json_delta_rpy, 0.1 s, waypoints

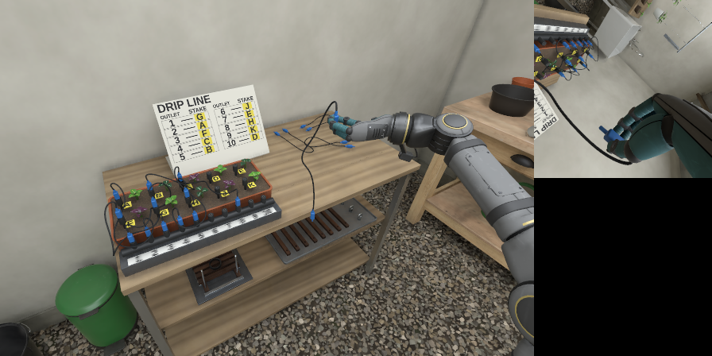R 615 -6 1246, 99 13 -7, -13 99 0, 8, tips 13 29 105, 17 50 105, 4 50 105. Base. Camera 153 366 1544, 71 -31 -63, -40 -92 0

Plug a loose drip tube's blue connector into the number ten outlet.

{"arm": {"position": {"x": 0.0, "y": 0.0, "z": 0.1}, "grip": 0.00, "thumb": {"thumb_x": 1.2, "thumb_y": 16.3, "thumb_z": -5.5}, "index": {"index_x": 0.0, "index_y": -11.7, "index_z": -4.7}, "middle": {"middle_x": 0.2, "middle_y": -5.6, "middle_z": -2.6}}, "base": {"forward": -0.3, "left": 0.3, "turn_left": 0.0}}
